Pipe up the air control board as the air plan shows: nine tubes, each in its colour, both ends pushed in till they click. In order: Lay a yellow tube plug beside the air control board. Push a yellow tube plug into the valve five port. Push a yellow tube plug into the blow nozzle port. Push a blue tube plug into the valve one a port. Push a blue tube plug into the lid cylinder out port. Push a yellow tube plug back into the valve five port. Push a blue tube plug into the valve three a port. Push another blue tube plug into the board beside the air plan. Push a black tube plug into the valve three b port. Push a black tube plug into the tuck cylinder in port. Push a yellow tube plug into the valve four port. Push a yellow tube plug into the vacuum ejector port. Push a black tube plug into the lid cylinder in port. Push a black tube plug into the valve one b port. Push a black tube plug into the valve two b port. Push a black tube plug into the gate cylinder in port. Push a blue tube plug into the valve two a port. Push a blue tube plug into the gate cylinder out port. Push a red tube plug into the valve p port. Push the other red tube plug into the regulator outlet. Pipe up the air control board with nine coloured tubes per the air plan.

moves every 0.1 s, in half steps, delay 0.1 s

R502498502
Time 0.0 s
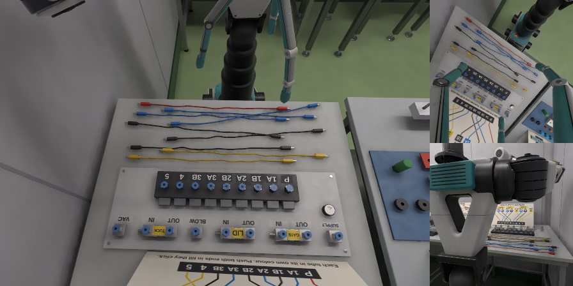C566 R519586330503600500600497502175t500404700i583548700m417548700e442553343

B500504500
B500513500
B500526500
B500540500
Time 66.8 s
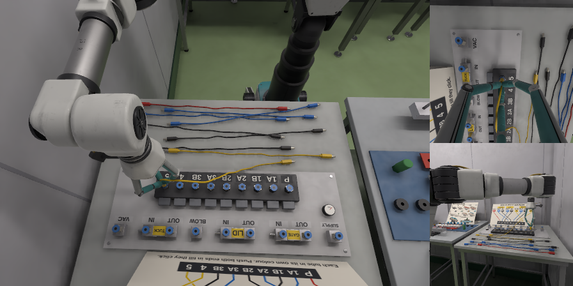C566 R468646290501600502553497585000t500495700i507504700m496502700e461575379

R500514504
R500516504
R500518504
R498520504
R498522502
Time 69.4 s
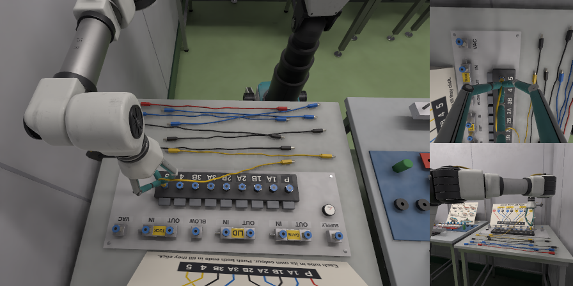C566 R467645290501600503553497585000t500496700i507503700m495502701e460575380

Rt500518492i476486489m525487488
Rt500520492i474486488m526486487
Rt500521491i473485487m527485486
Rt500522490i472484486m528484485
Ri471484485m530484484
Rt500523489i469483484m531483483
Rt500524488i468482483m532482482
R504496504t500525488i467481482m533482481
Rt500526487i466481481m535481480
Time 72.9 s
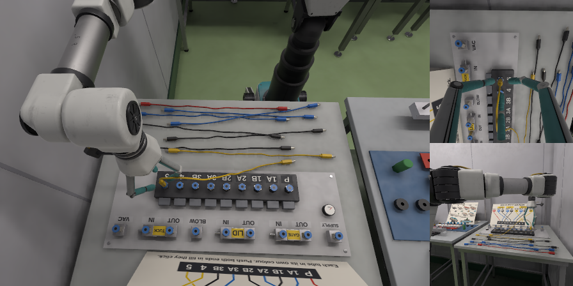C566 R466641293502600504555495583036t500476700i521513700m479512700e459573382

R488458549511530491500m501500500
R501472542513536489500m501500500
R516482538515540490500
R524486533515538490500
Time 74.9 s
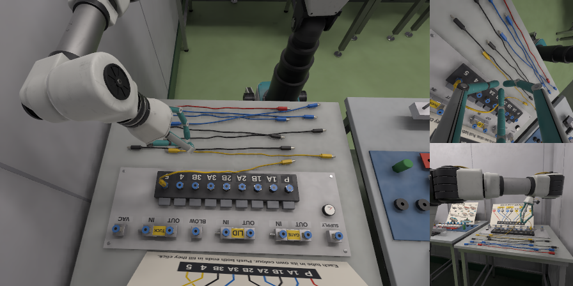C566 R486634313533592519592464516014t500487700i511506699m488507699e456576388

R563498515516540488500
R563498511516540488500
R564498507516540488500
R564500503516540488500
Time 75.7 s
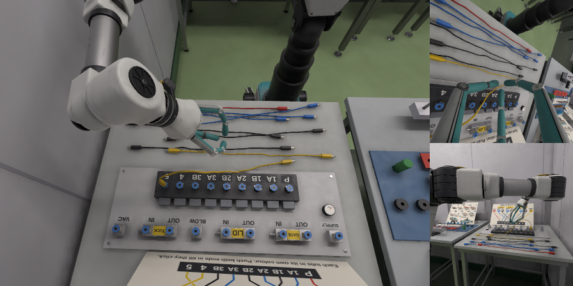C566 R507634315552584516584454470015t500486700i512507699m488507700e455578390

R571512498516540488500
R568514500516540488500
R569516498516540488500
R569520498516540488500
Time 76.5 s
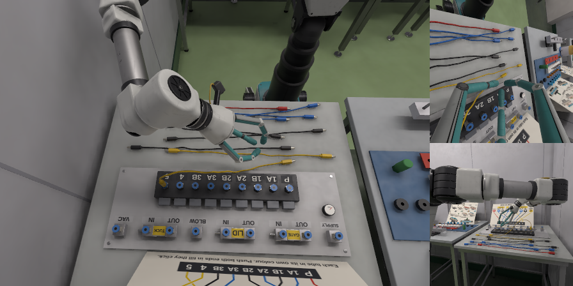C566 R532641312568573502551455427015t500486700i512507699m488507700e453583394

R559534497513540489500
R555538498513540489500
R551546498513536489500
R542558499511532489500
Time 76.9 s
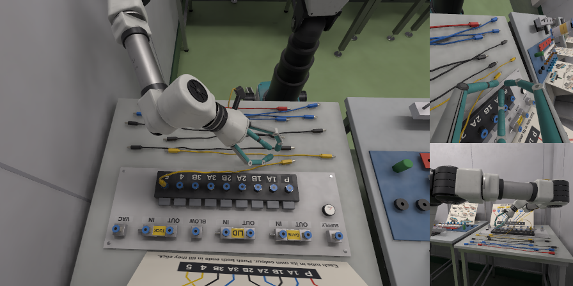C566 R541647311571570492530459414015t500486700i512507699m488507700e453585396

R536568498509526491500
R526566499507520495500
R520554502504514496500
R512532503
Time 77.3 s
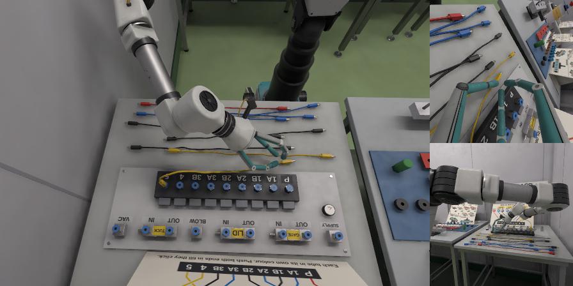C566 R546658310573567486518463409015t500486700i512507699m488507700e453589396

hold
R504502502500502500500
hold
hold
hold
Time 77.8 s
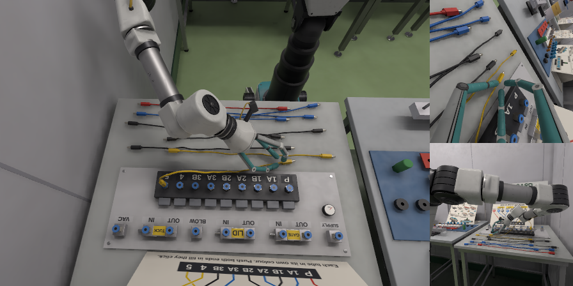C566 R547660310573567485516463408015t500486700i512507699m488507700e453589396

R502504500
R504510500
R504516500
R506516503
R504514502500502502500
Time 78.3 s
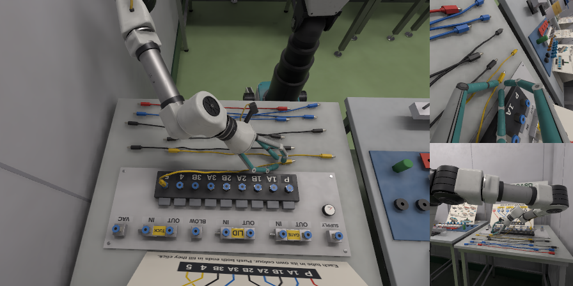C566 R547662310573567485516463408015t500486700i512507699m488507700e454590395

R502512502e500498498
R502508502
R502506500t500503500i498499500m503499500
R502506500t500505500i496498500m504498500
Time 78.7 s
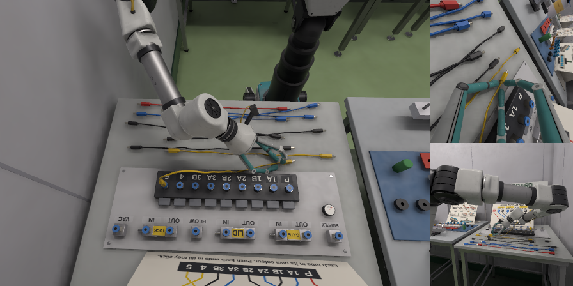C566 R547664310572568484515463408014t500487699i512507699m488507700e454590395

R502508500m504497500
Rt500504500i496497500m504497500
R500506502500500500500t500504500i496497500m504497500
Ri496497500m504496500
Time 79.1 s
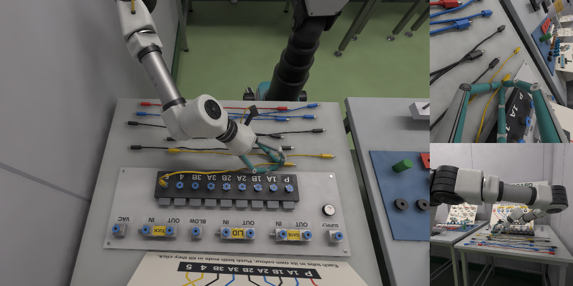C566 R547665310572567484515463408003t500494699i507504700m493506700e454590395

R500506500t500504501i495497500m504496500
Rt500504500i499500499m501498499
Rt500502500
Rt500508497i488493495m511491495
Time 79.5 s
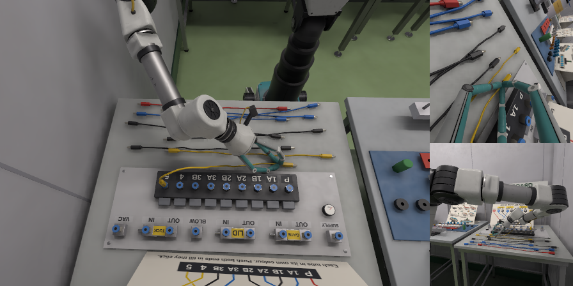C566 R547665310573567485515463408001t500495700i506504701m494506701e454590395

Rm512490495
Rt500508497i488492496m513489495
Rt500509496i487491494m514489494
Rt500510496i486490494m515488493
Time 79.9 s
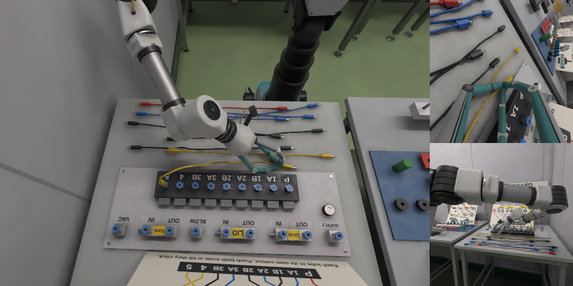C566 R547665310573567485515463408000t500496699i504504700m495506700e454590394

Rt500512495i485489492m516488492
Rt500513495i483489492m517487492
R502500502t500514494i482488491m519487491
R502494502t500515494i481487491m520486490
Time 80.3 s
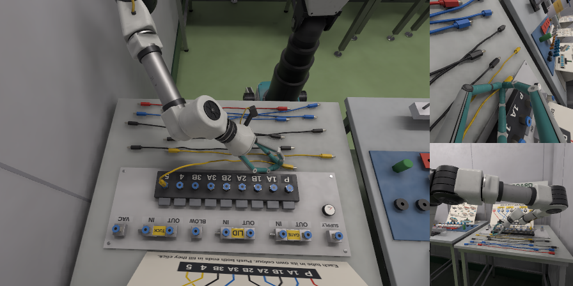C566 R547665310572567485515463408000t500496699i504504700m496505700e454590394

R500488502t500516493i480486489m521485489
R496480502t500517493i478486489m522485489
R492472501t500514494i482488491m518487491
R490470501t500509497i488492495m512491495
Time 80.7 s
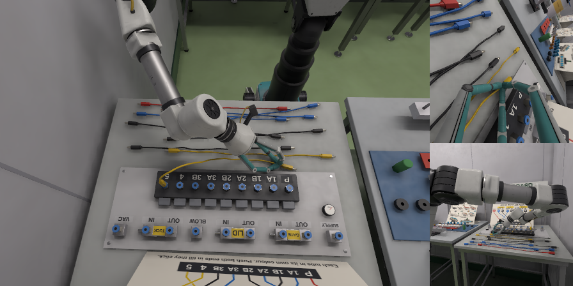C566 R546664310572567484515463408000t500496699i503504699m496505700e454590395

R490474501
R492480501
R496486502
Rm512491494
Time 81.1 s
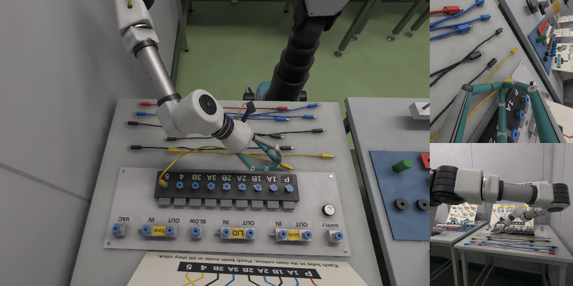C566 R544660310572567484515463408000t500496699i503503700m496505700e453588396

hold
hold
hold
R498492502496496504500
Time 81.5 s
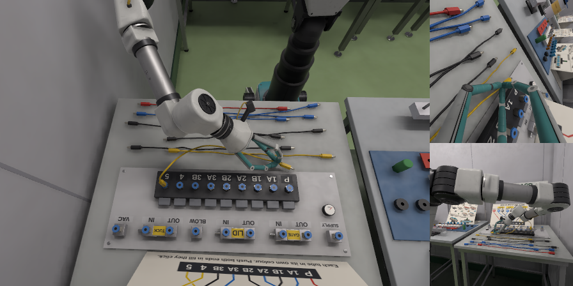C566 R544659310572567485515463408000t500496699i503503700m496505700e453588396

R494486503493492507500
R489476505489486511500
R485470506484480514500
R483464506482476518500
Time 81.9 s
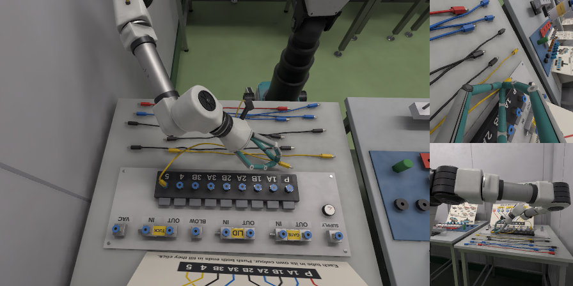C566 R543658310570570485521460411000t500496699i503503700m496505700e453587397

R481462504479474522500
R481462504479474522500
R482464502477474522500
R481468504477472522500
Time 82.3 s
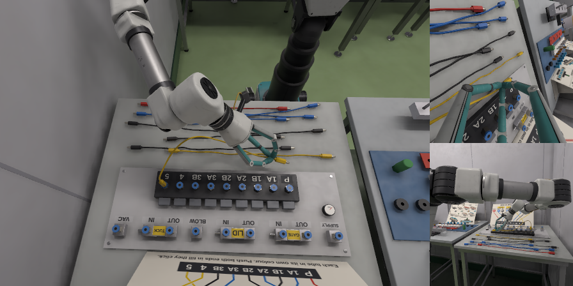C566 R538652310563576486541452422000t500496699i503503700m496505700e452584397

R481470504477472522500
R482472502479472524500
R482474502479474524500
R482474500477474522500
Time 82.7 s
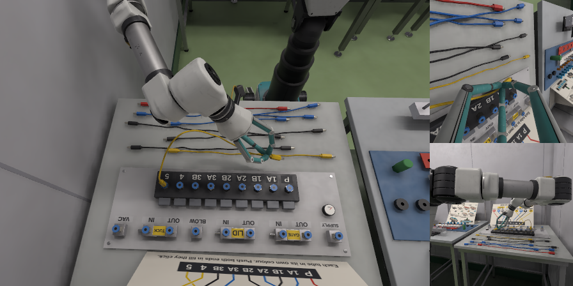C566 R535648311556581486556449435000t500496699i503503700m495505700e452582397

R484476500477474522500
R484476500477472522500
R486476498479472522500
R486478498479474522500
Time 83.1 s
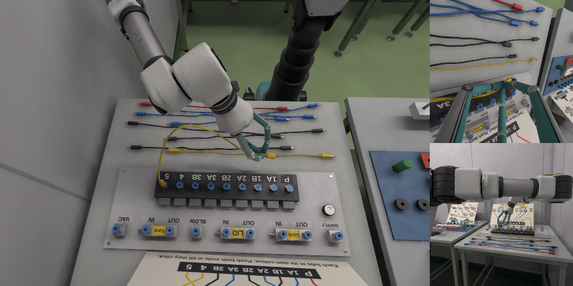C566 R531645310549586483571450451000t500496699i503504700m495505700e452580398

R486476498477474522500
R486478498477474522500
R484476498477472522500
R484478496477474522500
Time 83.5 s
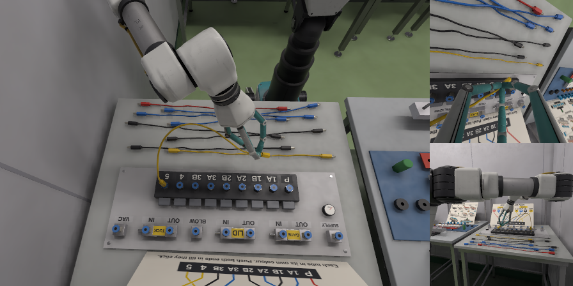C566 R527641309540589478585455472000t500496699i503504700m495505700e451578398

R484480498477474524500
R486482498477474524500
R484484496477472522500
R485486494477472522500
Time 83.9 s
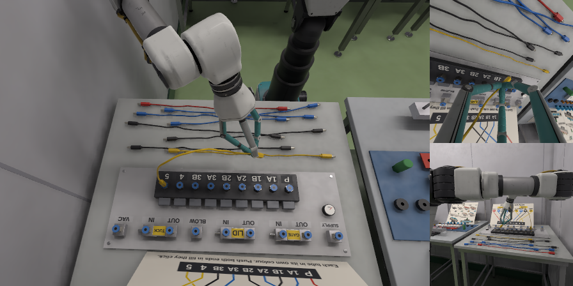C566 R524639308533590471593464491000t500496699i503504700m495505700e451577400

R483488492477474522500
R483488494477474522500
R481488494477474522500
R477490493477474522500
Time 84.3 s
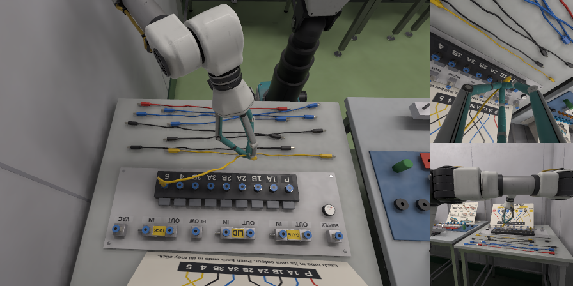C566 R521637306527590465596474508000t500496699i503504700m495505700e450577402

R475492491477474522500
R473494489479474522500
R470496484479474522500
R465496474480476520500
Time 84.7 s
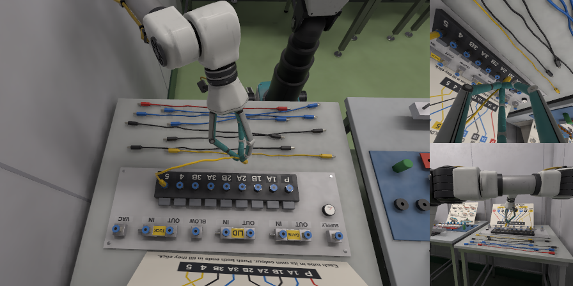C566 R516636303522588458596488525000t500496699i503504700m495504700e449576405

R458496461480478518500
R452496446480478518500
R449498436480478518500
R448498430480478520500
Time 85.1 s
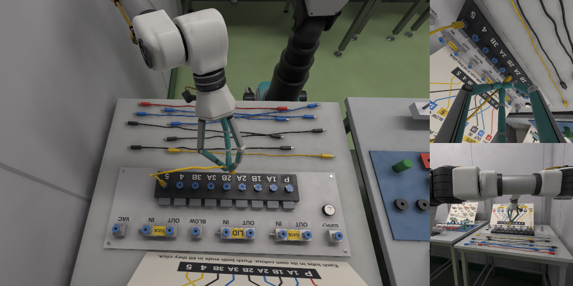C566 R508636295520585451592501539000t500496699i503504700m495504700e449577407

R448498428482478520500e504498484
R448498426482478520500
R450498426480478518500
R452502426482480516500
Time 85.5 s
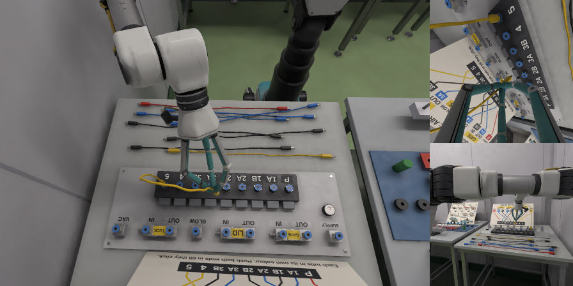C566 R498636281518581443584517551000t500496699i503504700m495504700e450577403

R456504428482482514500
R465508434486486513500
R474512443489490509500
R481512456493494507500
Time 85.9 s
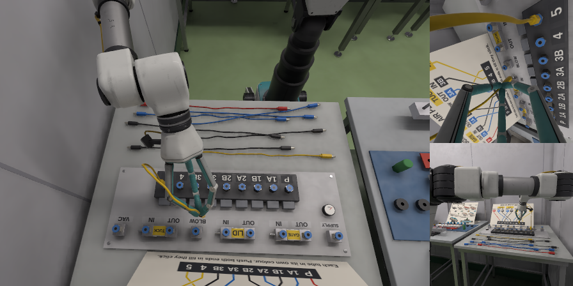C566 R491637269518577439578527557000t500496699i503504700m495504700e452578398

R488510468
R494504483496498504500
hold
hold
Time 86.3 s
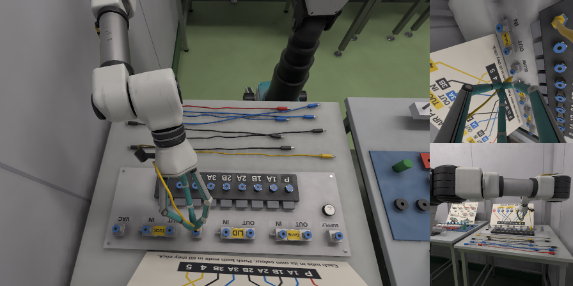C566 R489639264517576437576530558000t500496699i503504700m495504700e453579396

R502496502
hold
hold
hold
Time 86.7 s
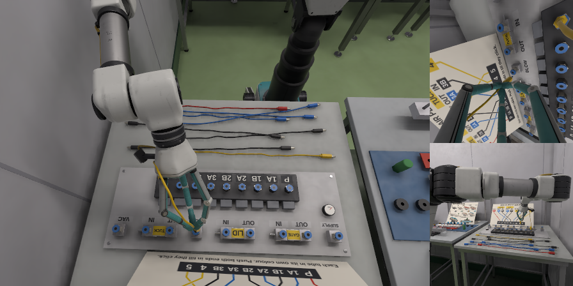C566 R489639264517576437576530557000t500496699i503504700m495504700e453579396

hold
hold
R502498502
R502500502500500504500
